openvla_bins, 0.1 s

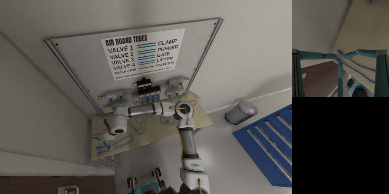R -309 310 742, -58 55 60, 80 26 54, 23, tips 0 -18 168, 16 9 167, -16 9 168. Base. Head -16 53. Camera 864, 0 -59 -80

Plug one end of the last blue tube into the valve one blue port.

125 136 131 130 123 117 34 128 128 128 128 128 128 128 128 128 128 128 128 128 128
